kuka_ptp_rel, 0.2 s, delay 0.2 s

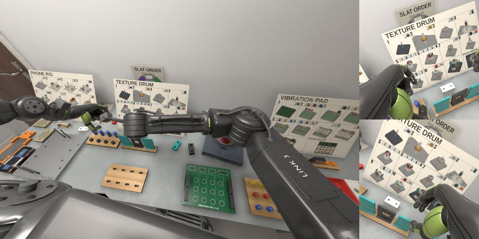R joints 82 -18 -92 89 44 -88 106, 365 251 167, -2 20 -98, 99 10 0, 25, tips 15 27 124, 24 67 126, 6 67 126, -10 41 66, -21 39 59. L joints 38 116 -62 119 123 -23 1, 347 432 196, 4 -37 -93, -99 -11 0, 30, tips 16 -16 108, 16 -78 108, 6 -43 74, -10 -40 66, -21 -39 60. Torso joints 444. Base. Camera 97 24 611, 64 16 -75, 25 -97 0

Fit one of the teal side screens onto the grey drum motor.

R: PTP_REL {A1 -1.55, A2 -0.16, A3 -0.40, A4 -0.87, A5 -1.22, A6 0.40, A7 -0.55}
R: GRIP(25.5)
L: PTP_REL {A1 0.14, A2 0.08, A3 0.05, A4 -0.03, A5 0.14, A6 -0.20, A7 -0.06}
L: GRIP(30.6)
SET_torso({t1 -1.2})
